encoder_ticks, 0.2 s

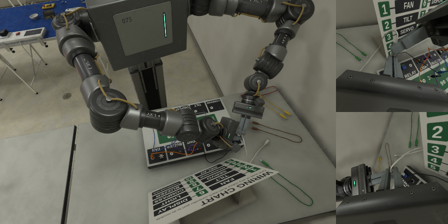R joints 83 -3 -109 71 -16 5 -41, 566 219 189, 11 80 -59, 52 -56 -65, 11. L joints 79 60 -111 117 -12 -22 -96, 547 240 167, 58 -50 -64, -65 -76 0, 2. Torso joints 793. Base. Camera 774 -129 831, -55 15 -82, 36 93 -6
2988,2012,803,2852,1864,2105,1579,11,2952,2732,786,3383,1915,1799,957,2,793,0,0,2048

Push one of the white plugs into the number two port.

2988,2012,803,2852,1864,2105,1579,0,2951,2732,786,3384,1916,1798,956,22,793,0,0,2048
